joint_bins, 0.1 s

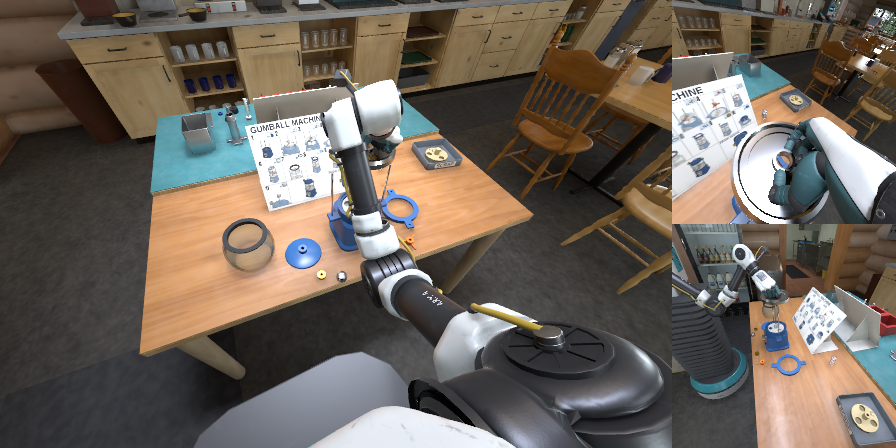R joints 41 9 104 -18 -107 62, 559 -349 330, 35 14 -92, 36 -93 0, 17, tips 18 24 107, 18 67 109, 7 45 62, -10 43 56, -22 41 51. Torso joints 335. Base. Head -25 48. Camera 85 -36 711, 57 -28 -77, -42 -91 2

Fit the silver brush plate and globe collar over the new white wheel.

128 128 128 128 128 128 6 128 128 128 128 128 128 128 128 128 128 128 128 128 128 128 128 128 128 128 128 128
